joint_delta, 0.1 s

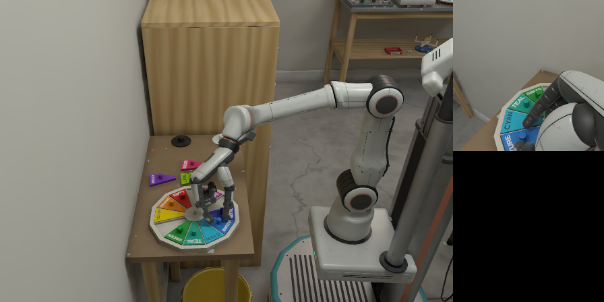R joints -2 -7 114 35 65 -49, 518 220 44, -23 55 -80, 93 37 -1, 12, tips 21 42 176, 22 88 178, 9 62 101, -14 58 93, -31 56 84. Torso joints 200. Camera 457 1069 881, 3 -81 -58, -100 -4 0

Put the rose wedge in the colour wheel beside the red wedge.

R523491481478519522502t500499500i500503500m500500502r500500500l500500500
